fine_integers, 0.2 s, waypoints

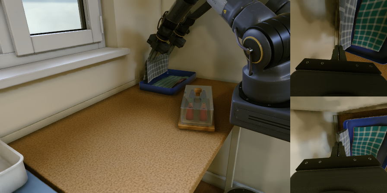R 711 -233 162, 52 7 -85, -84 -11 -53, 2. L 682 -39 161, 53 7 -85, -84 -11 -53, 2. Base. Camera -67 803 397, 64 -67 -37, -73 -68 -4
71115,-23271,16201,-20118,17675,-5021,227,68211,-3924,16135,-20081,17619,-5055,234,0,0,0

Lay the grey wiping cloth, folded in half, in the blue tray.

71463,-23159,15777,-20023,17569,-5208,126,68561,-3814,15730,-19918,17607,-5269,249,3,-14,-2
